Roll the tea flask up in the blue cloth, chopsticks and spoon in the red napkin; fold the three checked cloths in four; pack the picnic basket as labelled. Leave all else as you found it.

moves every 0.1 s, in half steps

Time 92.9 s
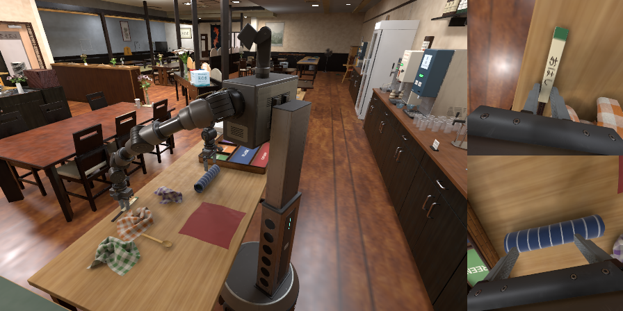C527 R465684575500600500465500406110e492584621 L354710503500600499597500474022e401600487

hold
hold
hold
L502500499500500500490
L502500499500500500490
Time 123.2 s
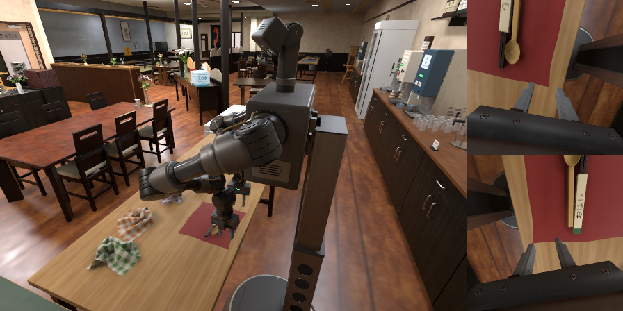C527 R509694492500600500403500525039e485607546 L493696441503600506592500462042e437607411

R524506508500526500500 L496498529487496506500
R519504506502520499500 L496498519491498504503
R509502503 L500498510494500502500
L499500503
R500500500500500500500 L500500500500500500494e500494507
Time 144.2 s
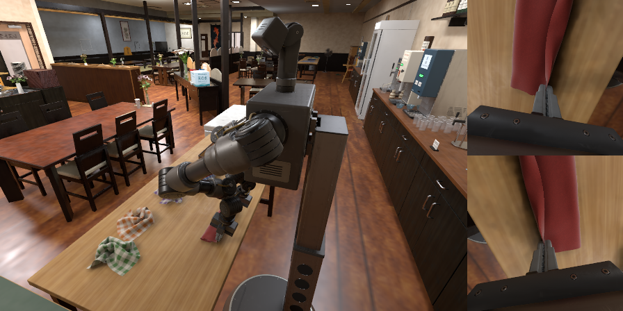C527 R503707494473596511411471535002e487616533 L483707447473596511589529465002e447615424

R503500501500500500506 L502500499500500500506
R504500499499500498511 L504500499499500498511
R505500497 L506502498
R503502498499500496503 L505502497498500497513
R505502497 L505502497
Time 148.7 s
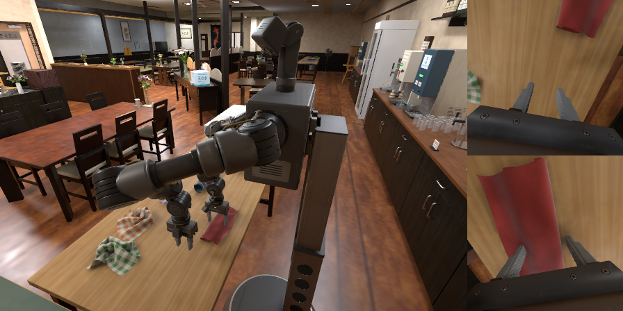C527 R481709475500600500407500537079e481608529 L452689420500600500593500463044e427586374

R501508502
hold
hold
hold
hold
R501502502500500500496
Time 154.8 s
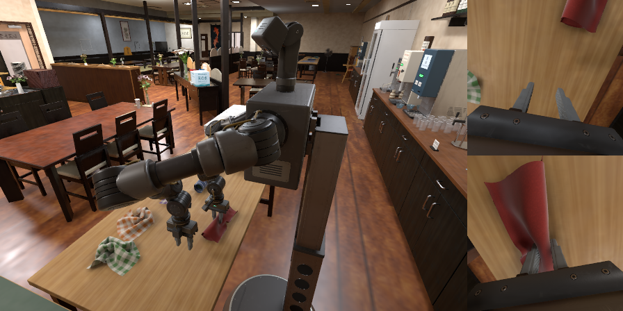C527 R481707476500600500407500537022e481608529 L452689420500600500593500463044e427586374

R501466504e487476506
R500468507e487474509
R501472519501500502500
R499474534502500503500
R497480553502500506500
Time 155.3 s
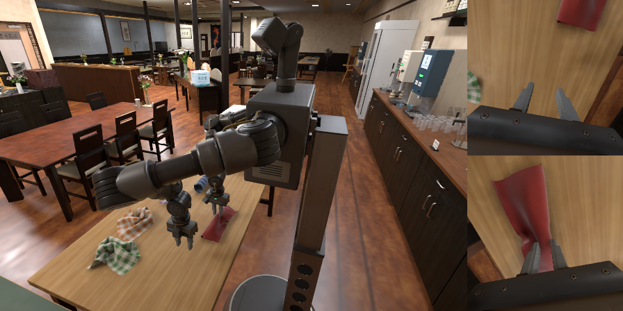C527 R481699481498600501407498537022e478602534 L452689420500600500593500463044e426586374

R494484567503500508500
R495486574503500508500
R493486575504500509500
R495486574504500509500
R496484575504500509500e519472560
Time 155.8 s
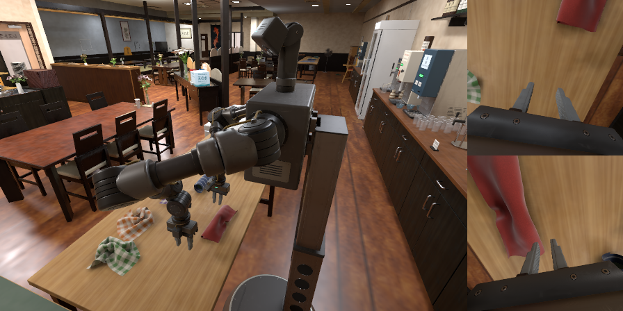C527 R479695500490599504408490537022e482597550 L452689420500600500593500463044e426586374

R495484574504500509500
R495484574504500509500
R493484575503500508500
R493482575504500509500
R498486576505500511500
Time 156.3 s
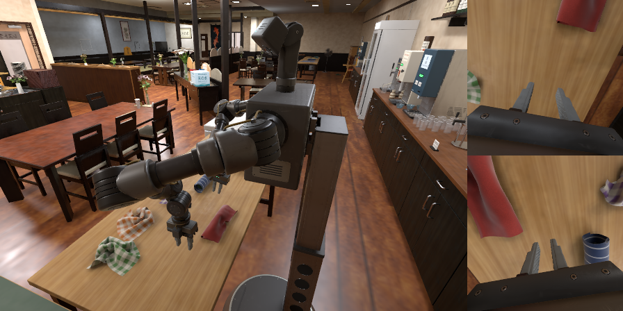C527 R477691519482598507409481536022e489590566 L452689420500600500593500463044e427586374

R503490575507500514500e545484559
R508494579508502519500e554490562
R509494581509500523500e577504571
R513496580509500523500e603516577
R515494582509500523500
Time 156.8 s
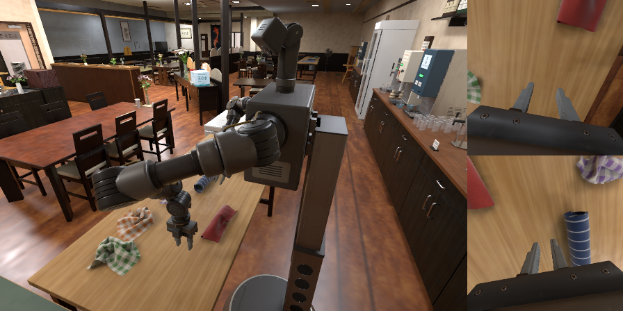C527 R479689540465593514414463534022e506590584 L452689420500600500593500463044e426586374

R515494582510500525500
R515494582510500525500e643510565
R513492580510500525500e650518550
R511490580510500525500e633514535
R507490568509500520500e599512517
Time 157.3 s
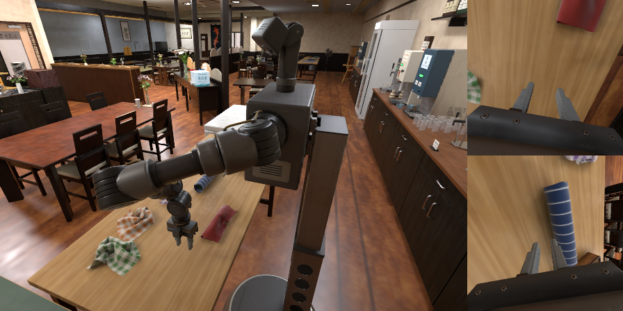C527 R483688560448583521423444531022e540592599 L452689420500600500593500463044e427586374

R505494550506500515500e571512508
R501496526504498509500e540510502
hold
R497500499499500503500
hold
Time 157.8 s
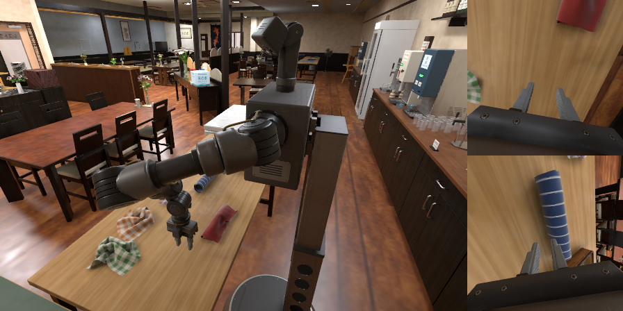C527 R483687565443579523427439529022e549594600 L452689420500600500593500463044e427586374

hold
hold
R504498481494498499508
R508498458488496496517
R510496433478494493500
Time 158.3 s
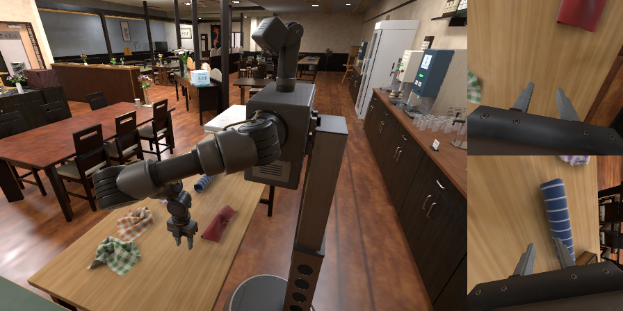C527 R484687560444581517425442531039e549594600 L452689420500600500593500463044e427586374

R512496414473494489508
R513496402472494487500e455498494
R512500400475494485508e439502488
R509504400479494483500
R507508401482496481508
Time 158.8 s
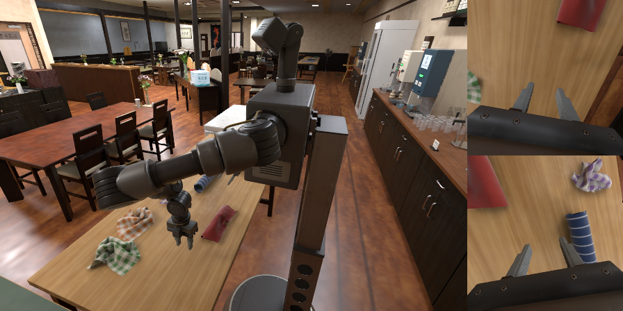C527 R487687535454589496417459538061e538594598 L452689420500600500593500463044e426586374

R506510402487496477500
R502510404491498477509
R501512405495498475500e353504419
R499514406499498474508
R496516409503498472500
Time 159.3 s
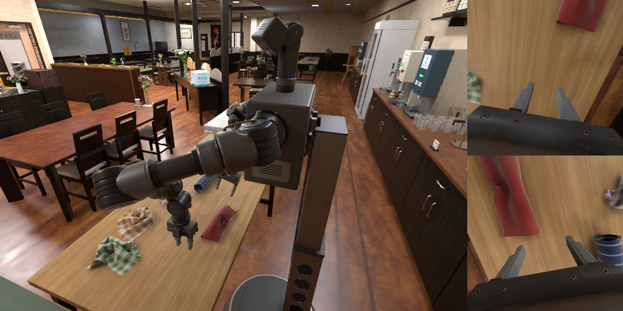C527 R488690511474596490410479538080e507597581 L452689420500600500593500463044e426586374

R493518408507500471508
R494518410510500469500
R494516412513500469500e408502362
R494514427512500475500e436502384
R495510446509498482500e460502416
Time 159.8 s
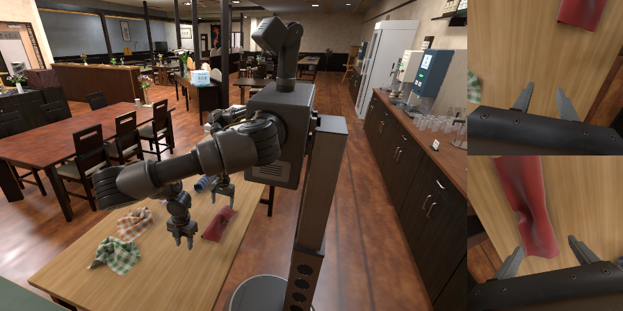C527 R487694490497600499407498538088e482599548 L452689419500600500593500463044e427586374

R498506472
hold
hold
hold
hold
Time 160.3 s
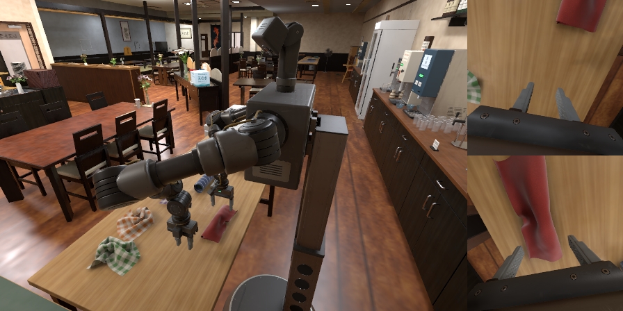C527 R486695488500600500407500537088e480599542 L452689420500600500593500463044e427586374

R495506489500500500497
R490514478500500500496
R485522464500500500505
R484528455
R485530457
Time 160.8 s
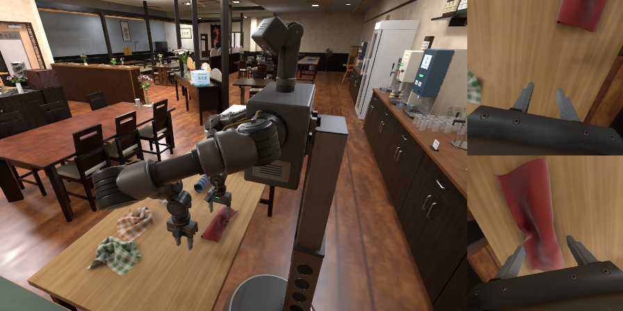C527 R484700480500600500407500537082e479603536 L452689420500600500593500463044e427586374

R486528466
R490528478500500500500
R495528489
R497524495
R498520497
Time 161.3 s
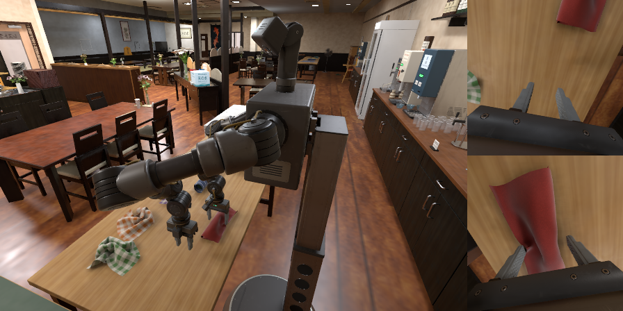C527 R482707476500600500407500537082e480608529 L452689420500600500593500463044e427586374

R498514497
R499510498
R500510500
R503510501
R501508502
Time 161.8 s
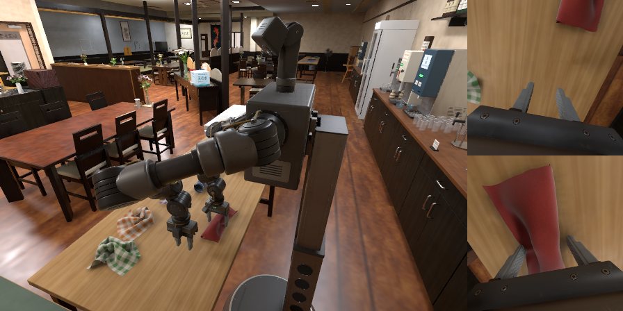C527 R481709475500600500407500537082e481610529 L452689420500600500593500463044e427586374

hold
R498502501
hold
R500502500
hold
hold
R500502500500500500495
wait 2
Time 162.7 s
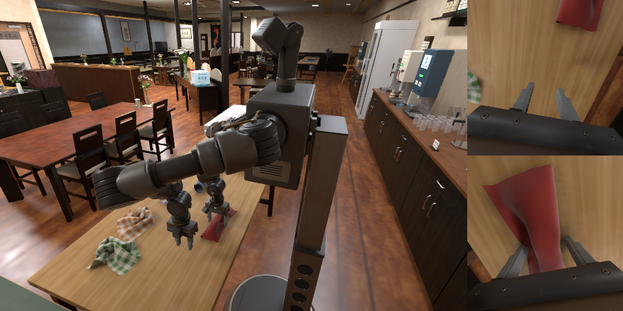C527 R482710475501600500407501537077e482610529 L452689420500600500593500463044e427586374

R498502501501500502495 L500500500
hold
hold
R498502501501500502495
hold
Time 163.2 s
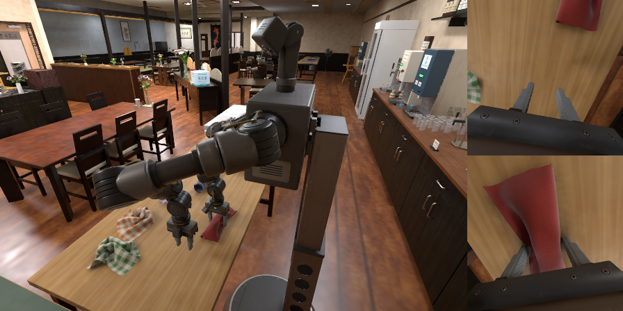C527 R482710475501600500407501537068e482610529 L452689420500600500593500463044e427586374

R498502501501500502495
hold
R498502501500500500495
hold
R498502501501500502496
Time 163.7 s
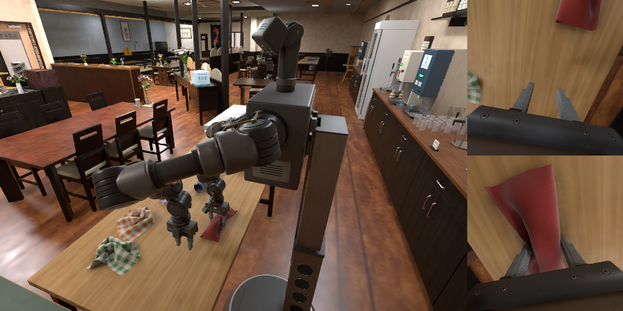C527 R481710475501600500407501537058e482610529 L452689420500600500593500463044e427586374

hold
R500502500501500502497
hold
R500502500500500500495
Re496496498
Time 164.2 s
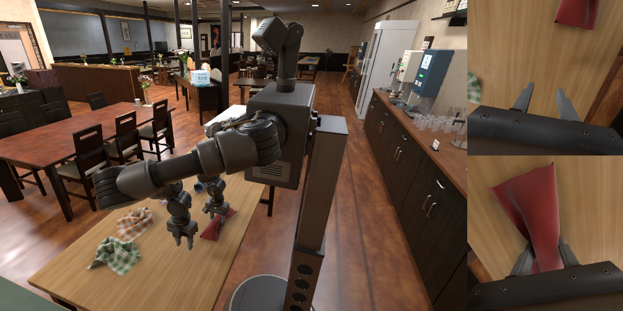C527 R481710475500600500407500537047e482610528 L452689420500600500593500463044e427586374

R499502503500502500497
hold
R500502500501500502500
R500502500501500502495
hold
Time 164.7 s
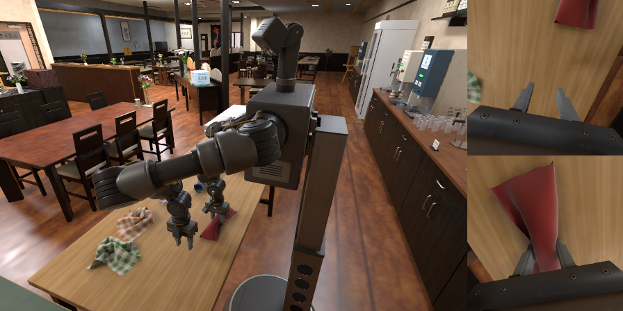C527 R481710475500600500407500537039e481609528 L452689420500600500593500463044e426586374

R500502500500500500497
hold
hold
R498502501500500500495
hold
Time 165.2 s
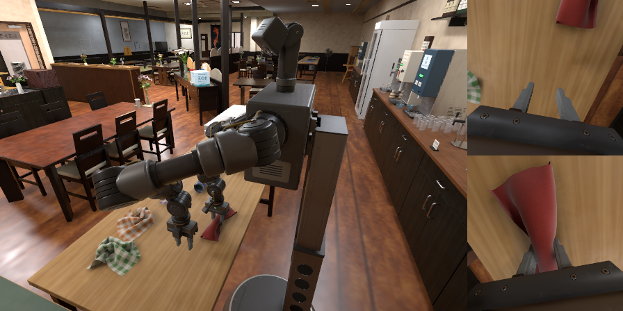C527 R481710475501600500407501537031e481609528 L452689420500600500593500463044e426586374

R500502500501500502497
hold
hold
hold
R500502500500500500495
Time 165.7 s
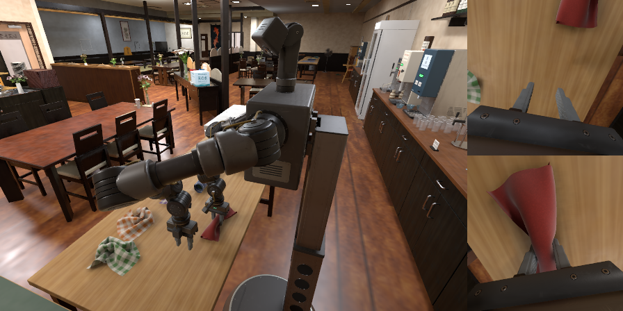C527 R481710475500600500407500537028e481609528 L452689420500600500593500463044e426586374

hold
R500502500500500500497
hold
R501502502500500500495
hold
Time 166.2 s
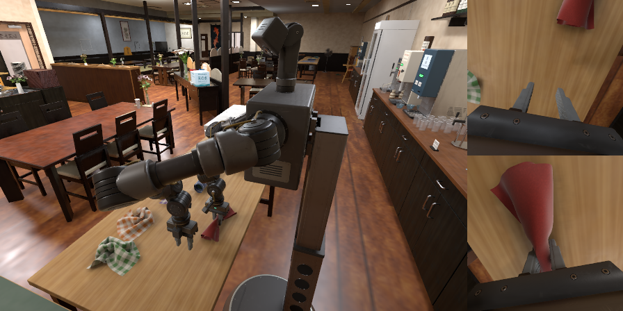C527 R481710475500600500407500537018e481609528 L452689420500600500593500463044e426586374

R500502500500500500496
hold
R500502500500500500495
hold
R500502500500502500495
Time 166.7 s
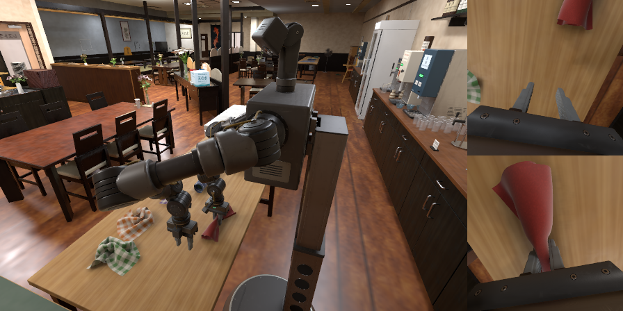C527 R481710475500600500407500537015e481609528 L452689420500600500593500463044e426586374

hold
hold
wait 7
R500498500
R500494500
R500488500
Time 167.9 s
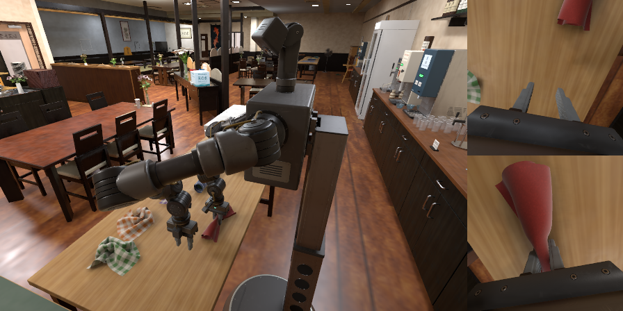C527 R481709475500600500407500537015e481609529 L452689420500600500593500463044e426586374

R500482500
R501478504
R500476507
R500476510
R501474512
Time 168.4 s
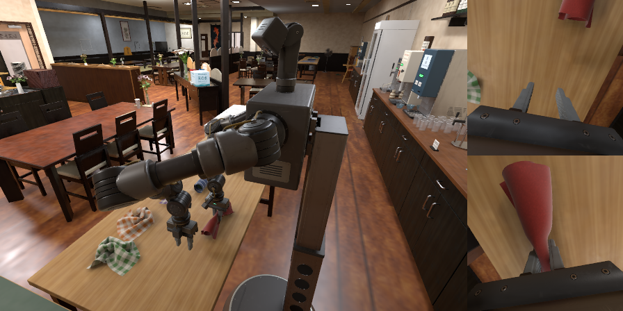C527 R481704476500600500407500537015e480606531 L452689420500600500593500463044e426586374

R500472514
R497474514
R499480513
R501484509
hold
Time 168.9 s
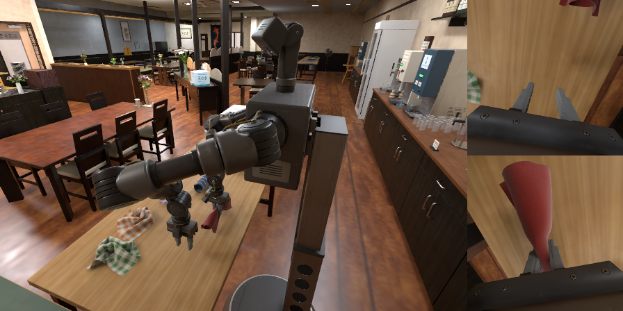C527 R481698480500600500407500538015e479602535 L452689420500600500593500463044e426586374

hold
hold
hold
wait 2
R500496517502500503500 L495498511502500499500
R499494534503500505500e501486526 L490498524
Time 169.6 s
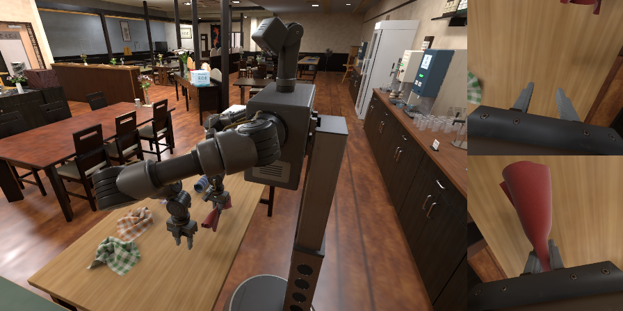C527 R481697482499600501407499537015e479602535 L451689421500600501593500463044e426586374

R499494559503500508500e508482548 L483496538503500498500
R500494575504500509500e516482562 L479494548504500499500
R498490586504500509500e519480571 L477492555506500498500
R498488586504500509500 L477494555505500497500
R499486583505500511500 L476494553506500498500
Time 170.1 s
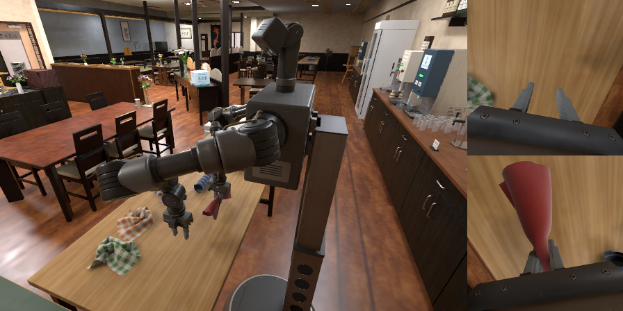C527 R480695501491600504408490537015e482597551 L445687433502600504593500463044e425585381

R497486582505500511500 L476492553506500498500
R496488580505500511500 L476492553506500498500
R496488580505500511500e538476566 L474490554506500498500
R500490582505500514500e543478567 L476492557506500498500
R504494584506500515500 L479492562508500497500
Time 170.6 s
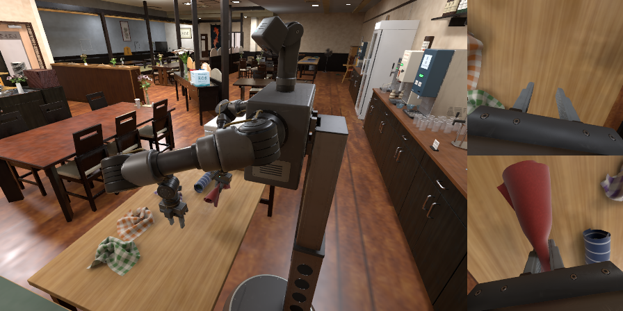C527 R480692522480598508409478536015e491591568 L439685448504599510593500463044e425584389

R510500585508500519500 L483496567508502497500
R509502581508500519500e587506574 L482496573508502497500e503498547
R513506580509500520500e606516578 L484498576509502496500e505500550
R513506583507500522500e617512576 L482498577511502498500
R513504583507500522500e628510570 L486498575511502498500
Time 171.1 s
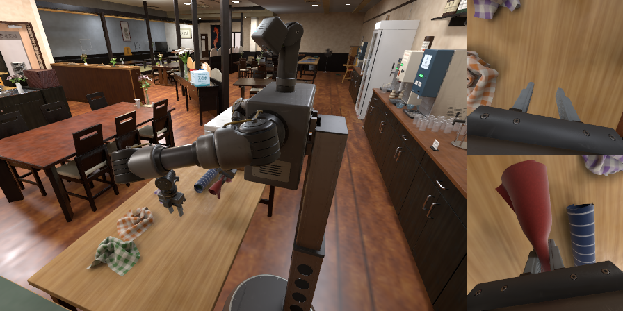C527 R482693541465593514414463535015e514593588 L434685465507598517592500461044e425584401

R510502583507500522500e630506559 L485496573511502498500
R509502581509500523500e630510545 L485496573511502498500
R508504579509500523500e611510531 L482498570508500497500
R506502566508498519500e577506518 L486498558506500498500
R504500548507498514500e552506508 L489498541506502498500
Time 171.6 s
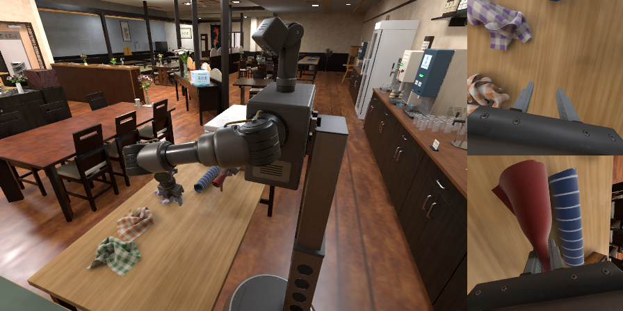C527 R484694563449584521422445531015e541594598 L430684484510597524592501460044e428586413

R500500524e531506503 L495500521
R497498507501500504500e513504501
R498498497
hold
hold
